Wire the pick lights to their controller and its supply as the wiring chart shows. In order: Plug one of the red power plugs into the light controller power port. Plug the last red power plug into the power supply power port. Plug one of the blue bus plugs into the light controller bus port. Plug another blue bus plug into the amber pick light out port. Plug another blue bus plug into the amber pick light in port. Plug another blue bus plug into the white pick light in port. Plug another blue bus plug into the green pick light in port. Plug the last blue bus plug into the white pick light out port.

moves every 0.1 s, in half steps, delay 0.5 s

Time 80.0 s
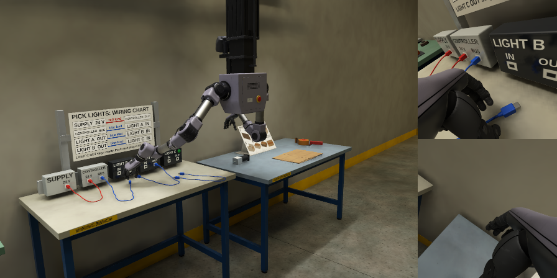C511 R540604915500600500432500573096t515488623i526605624m505606625r484606622l460602603e588608845 L372652754494597524597499525032t515477624i523429625m505430625r489460566l473462560e468576714

L498524502t500496500i500505500m500505500
Li500505500m500505500
L500504500t500496500i500505500m500505500
L500502500t500496500i500505500m500505500
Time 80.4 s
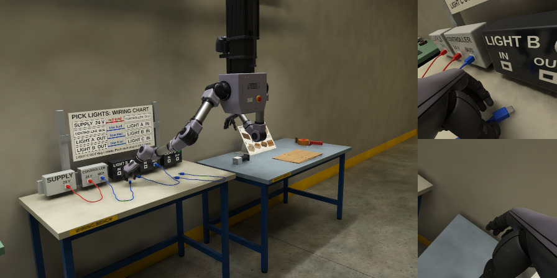C511 R540604915500600500432500573096t515488623i526605624m505606625r484606622l460602603e588608845 L368658758494597525597500525025t515474624i522433625m505434625r489460566l473462560e468585726

Lt500496500i499505500m500505500
Lt500501500i500501500m500505500
Lt500498499i500502499m500500499
Lt501483495i499509497m500505497r500500498l500500499
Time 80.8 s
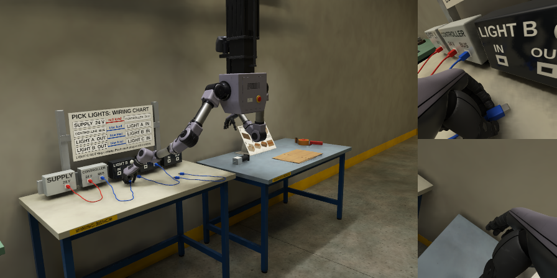C511 R540604915500600500432500573096t515488623i526605624m505606625r484606622l460602603e588608845 L367661759493597525597501525017t515471624i522439625m505439625r489460566l473462560e468587729

Lt503469488i499516494m500511494r500500497l500500497
Lt505462481i498521491m500516491r500500497
Lt505464482m500517491r500500497l500500497
Lt506464482i498522490m500518490r500500497l500500498
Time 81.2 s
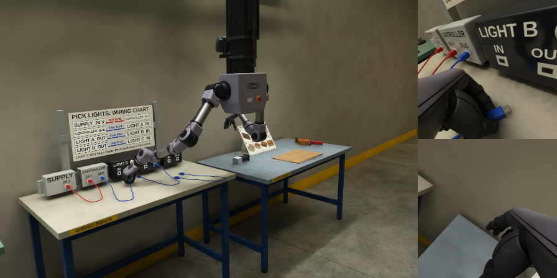C511 R540604915500600500432500573096t515488623i526605624m505606625r484606622l460602603e588608845 L367661759493597525597501525012t515470625i521441626m505444625r489460566l473462560e468587729

L502500498t506464482r500500497l500500498
L505488495m500519490r500500497l500500498
L511474496500498500500
L528468517500488500500i498523490r500499497l500499498
